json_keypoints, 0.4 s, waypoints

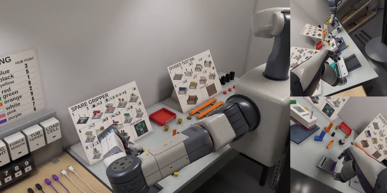R 370 -240 61, 0 -1 -100, 100 -1 0, 33, tips 14 14 124, 14 79 125, 6 44 74, -10 40 66, -22 39 60. L 415 296 169, 0 0 -100, -9 100 0, 65, tips 15 -7 125, 24 -87 126, 7 -86 126, -10 -40 66, -21 -39 59. Base. Camera -325 947 1059, 63 -60 -50, -69 -72 0
{"right": {"points": [370.7, -239.2, 181.1, 344.2, -240.1, 61.1, 396.8, -240.5, 61.1], "thumb": [14.4, 13.9, 124.2], "index": [14.5, 79.4, 125.4], "middle": [6.4, 43.6, 74.2], "ring": [-9.7, 40.3, 65.8], "little": [-21.6, 39.0, 59.7]}, "left": {"points": [415.3, 296.2, 288.7, 411.4, 338.4, 168.8, 418.7, 254.2, 168.7], "thumb": [15.4, -6.9, 124.6], "index": [24.1, -86.6, 125.5], "middle": [6.6, -86.2, 125.7], "ring": [-9.7, -40.4, 65.8], "little": [-21.4, -38.9, 59.4]}, "base": [0.0, 0.0, 0.000]}

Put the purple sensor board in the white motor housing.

{"right": {"points": [371.0, -238.5, 167.7, 344.4, -240.1, 47.7, 397.3, -240.3, 47.7], "thumb": [14.5, 13.1, 124.2], "index": [14.5, 80.3, 125.5], "middle": [6.4, 43.6, 74.3], "ring": [-9.8, 40.4, 64.9], "little": [-21.4, 39.0, 59.8]}, "left": {"points": [414.5, 295.6, 289.3, 410.4, 337.9, 169.5, 418.9, 254.2, 169.2], "thumb": [15.2, -6.5, 124.6], "index": [24.1, -86.4, 125.5], "middle": [6.6, -86.6, 125.7], "ring": [-9.7, -40.5, 65.7], "little": [-21.2, -39.0, 58.5]}}
